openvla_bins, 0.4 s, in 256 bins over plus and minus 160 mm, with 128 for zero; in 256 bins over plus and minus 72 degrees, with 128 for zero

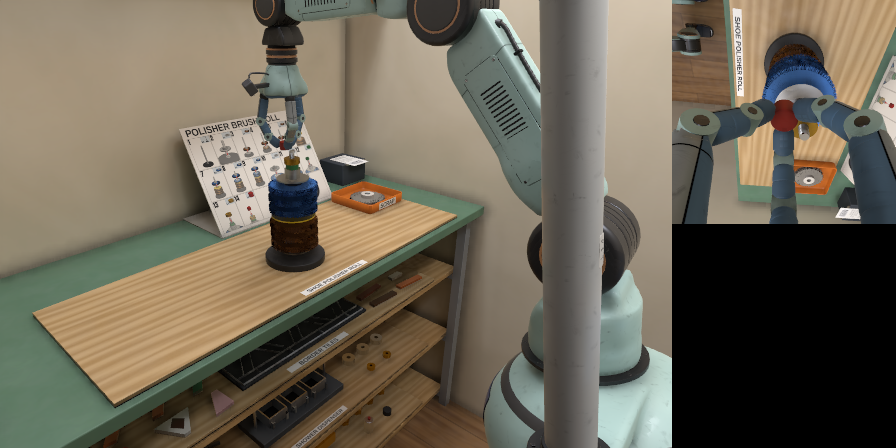R -103 -168 979, 0 92 39, -40 -36 84, 16, tips 0 -16 146, 15 8 146, -13 7 146. Base. Camera 535, 0 -92 -40

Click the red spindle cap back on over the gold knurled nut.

134 117 160 128 120 124 2 128 126 129 131 130 130 126 130 130 128 128 128
